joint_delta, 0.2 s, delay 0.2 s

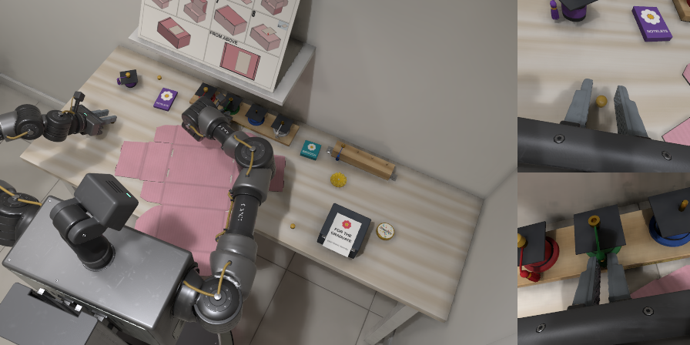R joints 88 -5 -100 66 -65 -46 -21, 713 24 825, 76 -5 -64, -7 -100 0, 11. L joints 55 75 -71 121 -26 -30 -86, 558 377 816, 77 -23 -60, -28 -96 0, 28. Torso joints 604. Camera -146 -412 2138, 46 16 -87, 38 -93 3

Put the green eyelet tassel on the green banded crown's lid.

R497500497500504498499489
